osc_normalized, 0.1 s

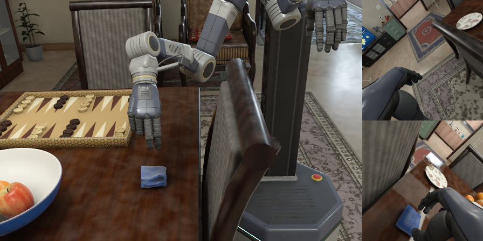R 544 -463 851, 5 1 -100, 100 8 5, 38, tips 15 21 124, 24 73 125, 6 73 125, -9 40 65, -21 39 59. L 425 -61 1057, 0 0 -100, -100 0 0, 96, tips 15 12 123, 21 -106 124, 4 -106 125, -13 -107 122, -28 -104 102. Camera 1323 -343 1316, -88 -6 -47, -4 100 -5

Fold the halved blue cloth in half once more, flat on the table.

[0.042, 0.030, -0.080, 0.001, 0.030, -0.012, 0.36, 0.002, 0.007, 0.000, 0.002, -0.008, 0.000, 0.000, -0.010, 0.000, 0.000, 0.000, 0.000, -0.002, 0.000, 0.006, 0.000, 0.000, 0.000, 0.000, 0.000, 0.000, -1.00, 0.000, 0.000, 0.000, 0.000, 0.000, 0.000, 0.000, 0.000, 0.000, 0.000, 0.000, 0.000, 0.000, 0.000, 0.000]
